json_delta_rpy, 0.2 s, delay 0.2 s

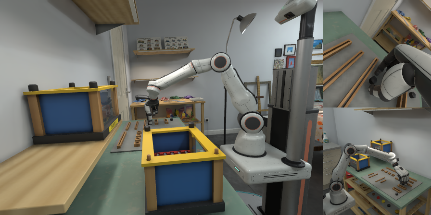R 615 -349 31, 1 -3 -100, 17 -98 3, 17, tips 21 40 177, 21 93 178, 9 62 106, -14 57 93, -30 55 84. Base. Camera 599 813 342, -7 -98 -18, -100 8 -5

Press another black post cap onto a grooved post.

{"arm": {"position": {"x": -0.1, "y": -0.6, "z": 0.3}}}
